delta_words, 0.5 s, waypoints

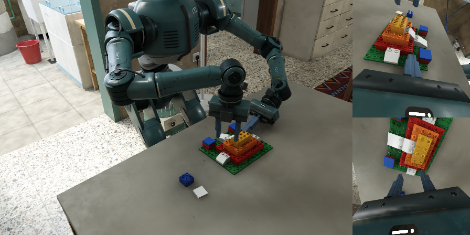R 134 530 679, 0 100 -1, 93 0 -37, 44. L 222 605 800, -71 42 -57, -62 1 78, 0. Base. Camera 626, -2 56 83, 100 4 0

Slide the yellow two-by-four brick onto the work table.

R right 43 up 2 away 30 cw 21 L down 3 away 1 tipaway 0
